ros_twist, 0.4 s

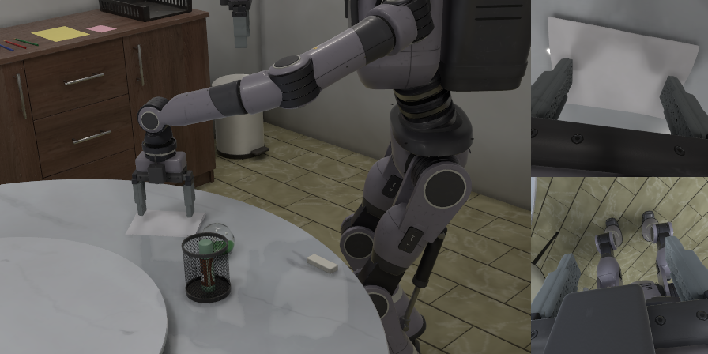R 403 29 308, 0 0 -100, 0 -100 0, 94. L 555 375 33, 0 0 -100, -99 13 0, 94. Camera 272 1851 762, 4 -91 -41, -100 -3 -4

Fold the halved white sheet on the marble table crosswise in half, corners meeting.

right_twist: {linear: {x: 0.000, y: 0.000, z: 0.000}, angular: {x: 0.00, y: 0.00, z: 0.00}}
right_gripper: {position: 0.094}
left_twist: {linear: {x: 0.001, y: 0.000, z: -0.053}, angular: {x: 0.00, y: 0.00, z: 0.00}}
left_gripper: {position: 0.094}
